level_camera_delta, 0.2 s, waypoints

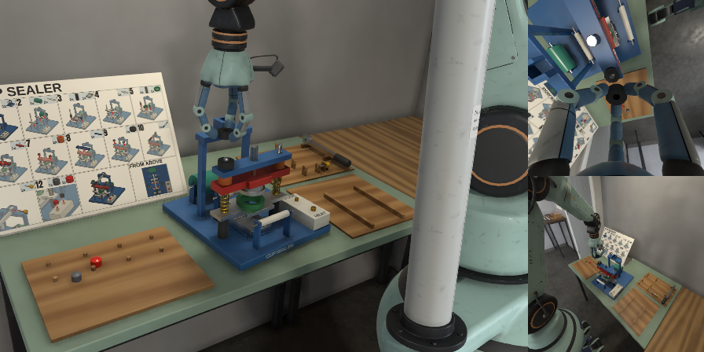R -47 318 855, 0 100 0, -22 0 -97, 25, tips 0 -20 146, 18 10 146, -17 10 146. Base. Camera 571, 3 43 90, 100 -7 0

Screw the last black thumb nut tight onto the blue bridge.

R525502522500481500486t500513494i484490491m515492493 B500500500
